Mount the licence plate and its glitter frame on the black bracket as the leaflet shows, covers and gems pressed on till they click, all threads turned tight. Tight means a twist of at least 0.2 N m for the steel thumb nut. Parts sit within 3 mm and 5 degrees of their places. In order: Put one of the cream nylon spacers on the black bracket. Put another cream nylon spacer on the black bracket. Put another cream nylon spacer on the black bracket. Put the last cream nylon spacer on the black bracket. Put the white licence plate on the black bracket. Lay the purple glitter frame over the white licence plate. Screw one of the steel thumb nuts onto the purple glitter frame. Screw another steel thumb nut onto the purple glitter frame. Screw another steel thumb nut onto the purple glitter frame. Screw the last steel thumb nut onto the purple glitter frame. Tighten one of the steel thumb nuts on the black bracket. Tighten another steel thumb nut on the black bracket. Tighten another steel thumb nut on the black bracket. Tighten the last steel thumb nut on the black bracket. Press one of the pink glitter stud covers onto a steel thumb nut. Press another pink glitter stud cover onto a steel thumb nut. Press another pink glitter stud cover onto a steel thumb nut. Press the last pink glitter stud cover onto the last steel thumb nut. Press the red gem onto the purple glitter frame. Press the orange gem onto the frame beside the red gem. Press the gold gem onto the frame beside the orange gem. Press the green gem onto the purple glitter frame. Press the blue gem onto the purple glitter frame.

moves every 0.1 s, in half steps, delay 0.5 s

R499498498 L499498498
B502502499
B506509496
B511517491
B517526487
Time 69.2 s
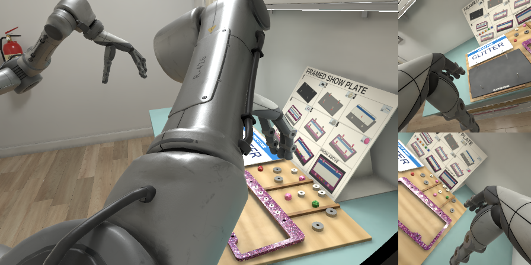C523 R518565369500600500589500546104t509490633i525612635m507613635r489613631e482541275 L437551490500600500411500454104t509510633i525388635m506387635r489387631e344547508

B523534484
B527540480
B531546477
B534551475
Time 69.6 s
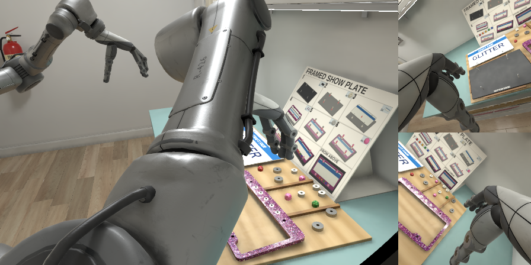C523 R519565370500600500589500546104t509490633i525612635m507613635r489613631e482541277 L439550491500600500411500454104t509510633i525388635m506387635r489387631e345547510

B537554473
B538555472
B539556472
B538555473
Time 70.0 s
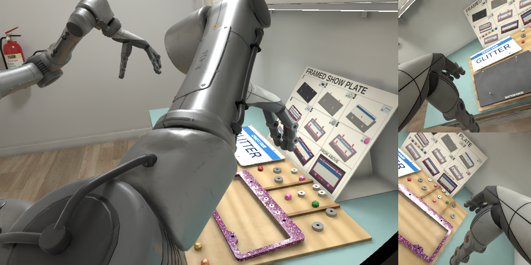C523 R522565380500600500591500541104t509490633i525612635m507613635r489613631e480541287 L449551506500600500409500459104t509510633i525388635m506387635r489387631e355547526

B536553474
B533549475
B530544478
B527539481
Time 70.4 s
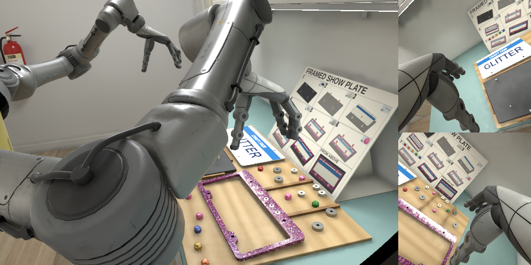C523 R528565393500600500594500533104t509490633i525612635m507613635r489613631e478541303 L465551525500600500406500467104t509510633i525388635m506387635r489387631e373547552

B521532484
B516524488
B510515493
B505507497
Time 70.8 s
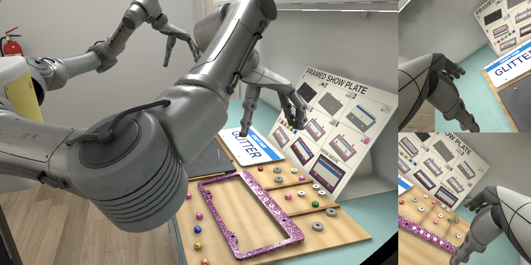C523 R534565406500600500597500526104t509490633i525612635m507613635r489613631e478541320 L482551542500600500403500474104t509510633i525388635m506387635r489387631e393547577

hold
hold
hold
hold
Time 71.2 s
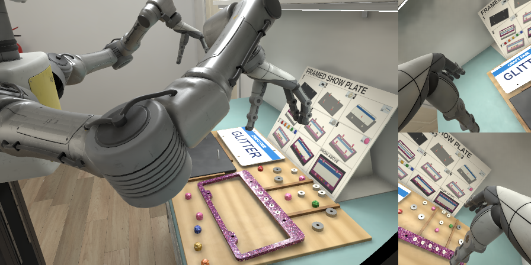C523 R538565413500600500598500522104t509490633i525612635m507613635r489613631e478541331 L492551551500600499402500478104t509510633i525388635m506387635r489387631e406547591

hold
hold
Re503498503 Le504498499
Re500496500 Le502496499
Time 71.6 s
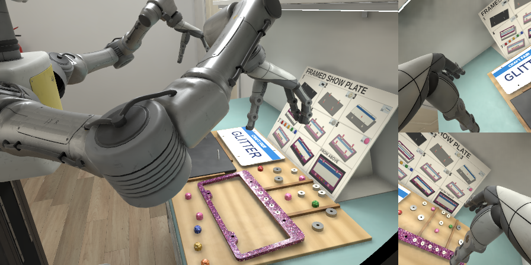C523 R538565413500600500598500521104t509490633i525612635m507613635r489613631e479541332 L492551551500600500402500479104t509510633i525388635m506387635r489387631e408547593

R497500500
Re500492500 Le496492501
Re499488498 L497502500e493488501
Re500484497 Le493486501
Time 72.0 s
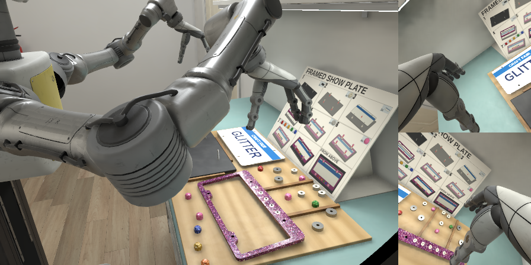C523 R539565413500600500598500521104t509490633i525612635m507613635r489613631e479541332 L493551551500600500402500479104t509510633i525388635m506387635r489387631e407547593

R497500497e499486498 Le493488501
Re499484498 Le494486500
Re499480498 Le494486500
Re499482498 Le494486500
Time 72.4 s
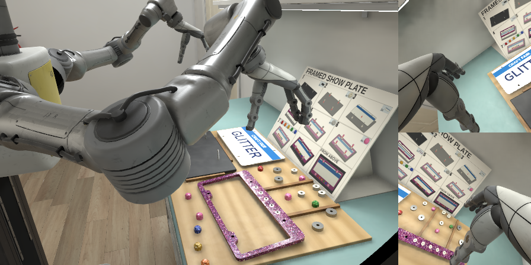C523 R539565413500600500598500521104t509490633i525612635m507613635r489613631e479540332 L493551551500600500402500479104t509510633i525388635m506387635r489387631e407546593

Re499484498 Le494486500
R497498500e498484501 L499498498e494486500
Re498482501 Le494484500
Re498482501 Le494486500
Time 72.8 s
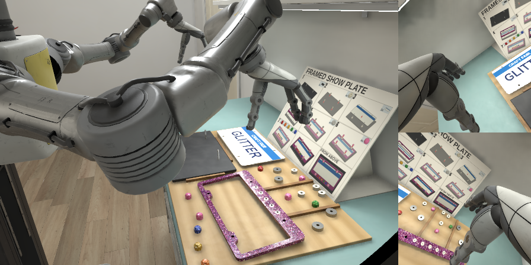C523 R539565413500600500598500521104t509490633i525612635m507613635r489613631e478535331 L493551551500600500402500479104t509510633i525388635m506387635r489387631e404542594

Re498486501 Le496488498
Re498486501 Le496488498
Re498484501 Le496488498
Re498486501 Le496488498
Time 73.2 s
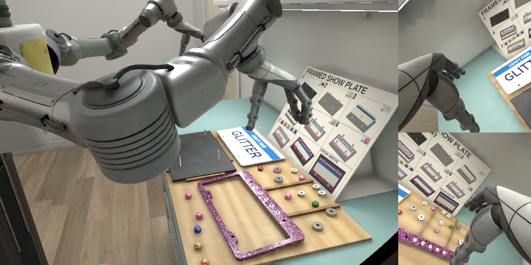C523 R538565413500600500598500521104t509490633i525612635m507613635r489613631e477531330 L493551551500600500402500479104t509510633i525388635m506387635r489387631e402538594

Re500486503 L497498500e497488497
Re500486503 Le497488497
Re500486503 Le496488495
Re497484503 Le496486495
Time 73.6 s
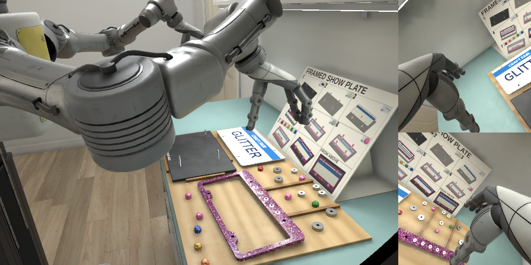C523 R538565413500600500598500521104t509490633i525612635m507613635r489613631e476527329 L493551551500600500402500479104t509510633i525388635m506387635r489387631e400535594

R499496498e498484504 Le496486495
Re500490503 Le499490496
L497496500
Re503496503 Le503498497
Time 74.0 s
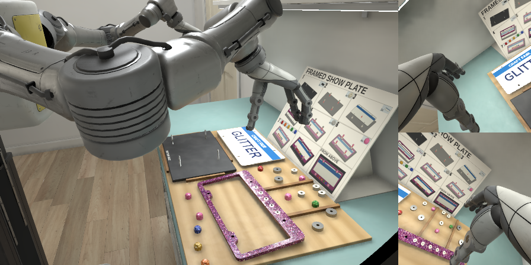C523 R538565413500600500598500521104t509490633i525612635m507613635r489613631e476523329 L493551551500600500402500479104t509510633i525388635m506387635r489387631e398532594

R497496500 L499496498
hold
hold
hold
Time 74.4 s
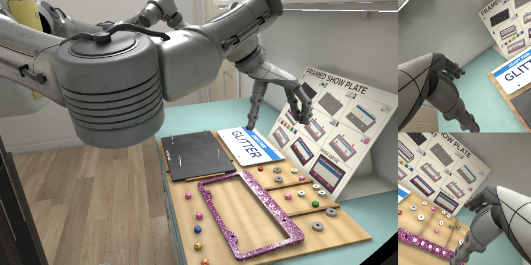C523 R538565413500600500598500521104t509490633i525612635m507613635r489613631e475520329 L493551551500600500402500479104t509510633i525388635m506387635r489387631e397528593

hold
R492498507504500502500
R485498519510502505500e504500505
R475496532517502507500e505494506
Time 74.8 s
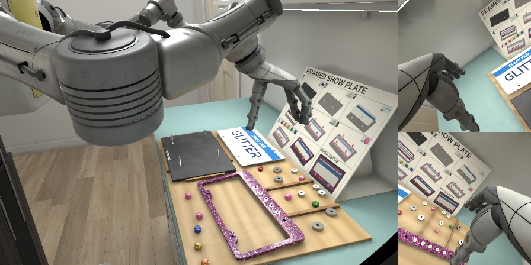C523 R538565413500600500598500521104t509490633i525612635m507613635r489613631e475519329 L493551551500600500402500479104t509510633i525388635m506387635r489387631e396528593

R463494546523504511500e504490502
R449494558531506518500e504490502
R437492568538508525500e505488503
R427484575543512531500e505486503
R417476578548516540500e505480503
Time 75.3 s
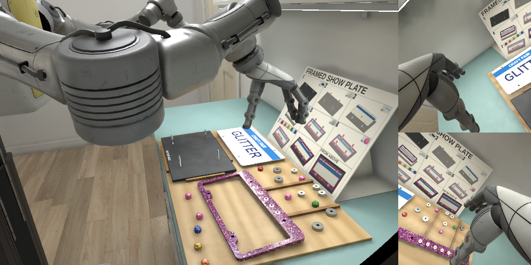C523 R536565416497600505598502520104t509490633i525612635m507613635r489613631e475519329 L493551551500600500402500479104t509510633i525388635m506387635r489387631e396528593

R405470580550522552500e507478505
R400460577551528561500e505478503
R400450574552534571500e504478502
R405442567551542583500e503474500
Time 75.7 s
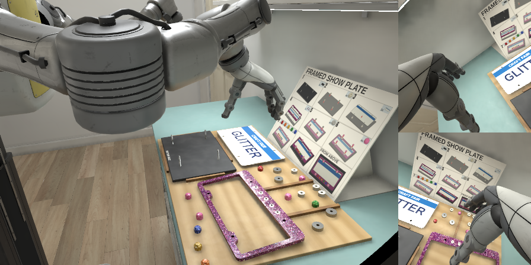C523 R524564431484594529598512517104t509490633i525612635m507613635r489613631e476516330 L493551551500600500402500479104t509510633i525388635m506387635r489387631e396528593

R415436558548548594500e502474499
R433434548541554605500e502474499
R452434539535560613500e504474502
R474440531530566620500e501474502 Le506500498
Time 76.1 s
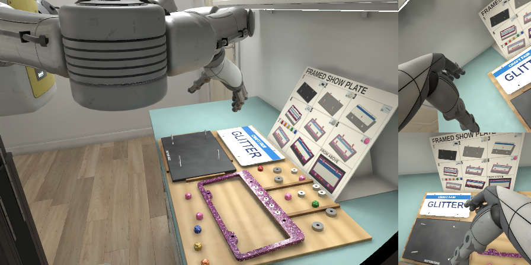C523 R503556450461565565589545509104t509490633i525612635m506613635r489613631e477511330 L493551551500600500402500479104t509510633i525388635m506387635r489387631e397528593

R494452521526572624500e500474497
R512468511520574626500e500476500
R525480504516576627500e501480504
R534496497513578624500
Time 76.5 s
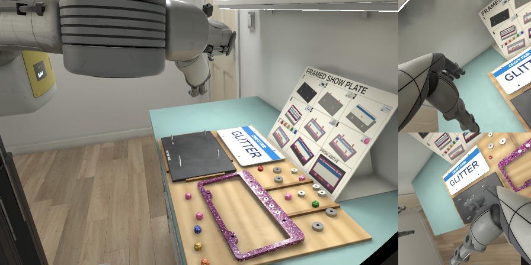C523 R487540463465510593540591505104t509490633i525612635m506613635r489613631e478504330 L493551551500600500402500479104t509510633i525388635m506387635r489387631e397528593

R535510488513578621500
R532518482514578616500
R526528478513578611500e505478512
R519534473512578604500
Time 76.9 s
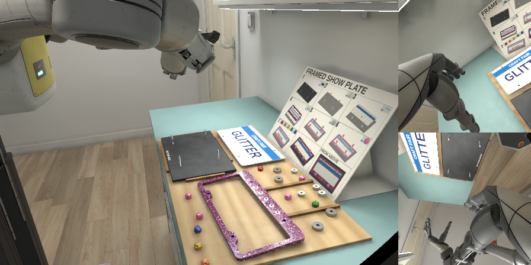C523 R490530468524487596457587523104t509490633i525612635m506613635r489613631e478497331 L493551551500600500402500479104t509510633i525388635m506387635r489387631e396528593

R515536471511578597500e505478509
R508540467510578590500e505478512
R502540463510578581500e505476512
R497540460508576573500e505478512
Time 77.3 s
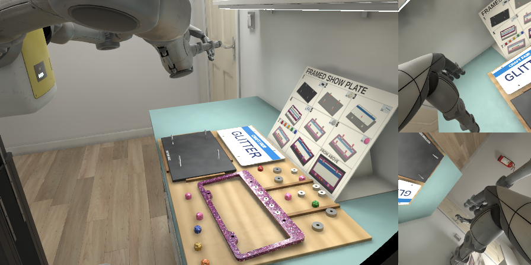C523 R499535464571526566429526566104t509490633i525612635m506613635r489613631e478492332 L493551551500600500402500479104t509510633i525388635m506387635r489387631e397528593

R494540457507572566500e502480511
R491538457505570557500e503480513
R490534458504566547500e503482513
R491528460503560540500e502482511
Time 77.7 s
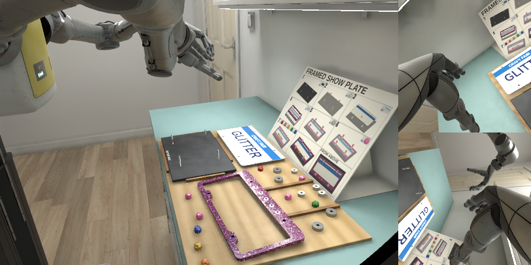C523 R502545456561574529477482596104t509490633i525612635m506613635r489613631e479487334 L493551551500600500402500479104t509510633i525388635m506387635r489387631e397528593

R490526461501554534500e502484509
R490520464500548527500e502486509
R489518470497540521500e505488512
R492512475498532515500e504490510
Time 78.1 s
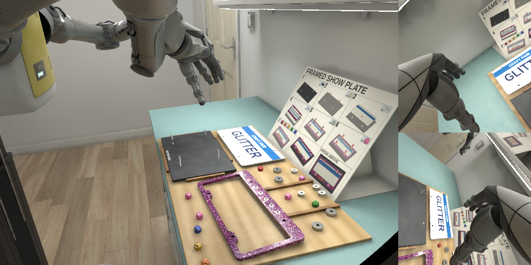C523 R500555446530595508539481590104t509490633i525612635m506613635r489613631e479482336 L493551551500600500402500479104t509510633i525388635m506387635r489387631e397528593

R493510480498524510500e502492509
R494506487498516507500
R495500494
R497498497
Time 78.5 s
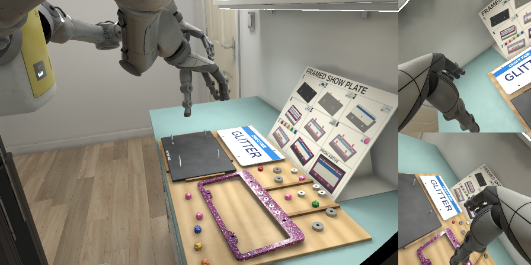C523 R498561438507600502574493567104t509490633i525612635m506613635r489613631e479479337 L493551551500600500402500479104t509510633i525388635m506387635r489387631e397528593

hold
hold
hold
hold
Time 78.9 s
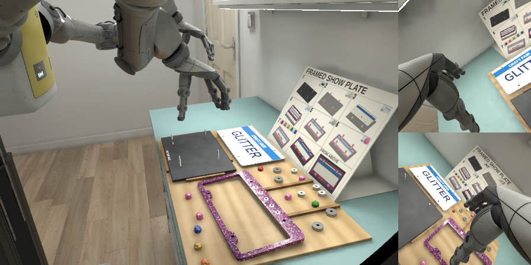C523 R496563435500600500584500554104t509490633i525612635m506613635r489613631e479478338 L493551551500600500402500479104t509510633i525388635m506387635r489387631e397528593

Li499500500m500505500r500501500
Li496500500m499530495r499519501
Li494500500m499557473r499551488
Li493500500m500554455r500565456
Lm501530454r501545447
Lm501509473r502516460
Lr501502484
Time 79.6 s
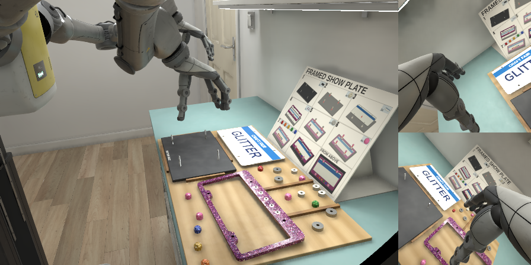C523 R496563434500600500584500554104t509490633i525612635m506613635r489613631e479478338 L493551551500600500402500479104t509510633i524387635m506391635r489388631e397528593

Lm500501497r501501493
Lr500499495
hold
hold
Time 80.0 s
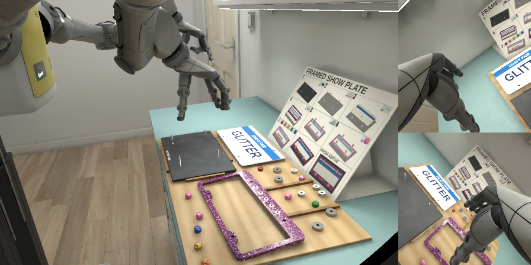C523 R496563434500600500584500554104t509490633i525612635m506613635r489613631e479478338 L493551551500600500402500479074t509510633i517388634m506452586r488457584e397528593

hold
hold
Rm500499500
Ri498500500m499487501r500493501
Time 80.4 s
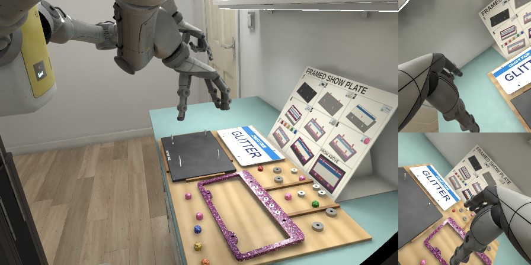C523 R496563434500600500584500554104t509490633i525612635m506613635r489613631e479478338 L493551551500600500402500479073t509510633i517388634m506453581r489457572e397528593

Ri495500500m498454486r499465497
Ri493500500m499443464r499436471
Ri494500499m501455452r500444448
Rm501481465r500471448
Rr500494471
Rr501499490
Rm501500495r501500496
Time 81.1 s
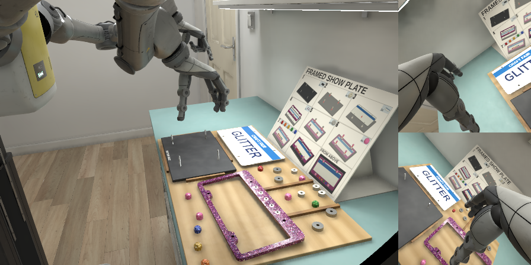C523 R496563434500600500584500554089t509490633i521612635m505578628r488587631e479478338 L493551551500600500402500479073t509510633i517388634m506453581r489456571e397528593

hold
hold
hold
hold
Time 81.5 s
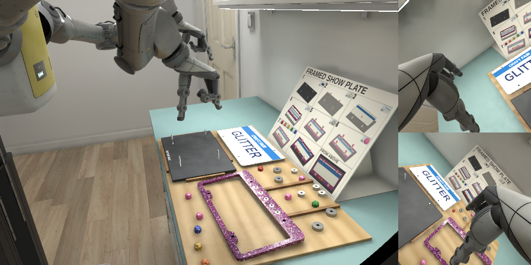C523 R496563434500600500584500554072t509490633i517608636m506547585r488543574e479478338 L493551551500600500402500479073t509510633i517388634m506453581r489456571e397528593

R522516494t501503501i500502500 L477508501500508500500t501497501i500505502
R548536488500498500500t501506501i500498500 L454520505500518500500t501494501i500509502
R565550483502494499500t502509501i500494500 L444526506500526500500t502491501i500512501
R575558479502490499500t502510500i500491500e506532498 L441528506500530500500t502490500i500511500
R582562478502490499500t502510500i500491500 L441528506500532500500t502491499i500509498
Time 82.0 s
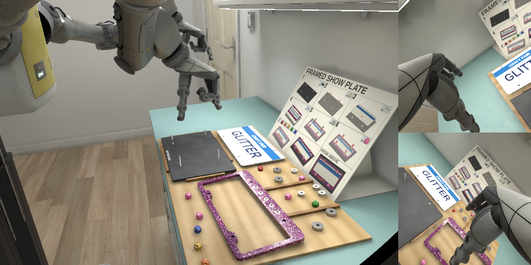C523 R496563434500600500584500554072t509490633i517608636m507548581r489543571e479478338 L493551551500600500402500479073t509510633i517388634m506453581r489456571e397528593

R585562479502490499500t502509498i500491497 L441528509500534500500t502491498i500509495
R585562479502490499500t502509495i499490494 L443528508498534501500t502491495i500509492
R584562477502490499500t502510492i499490491 L443528508498532501500t502490492i499509490
R584562477500490497500t503510490i500490491 L440528507500532500500t502490490i500509493
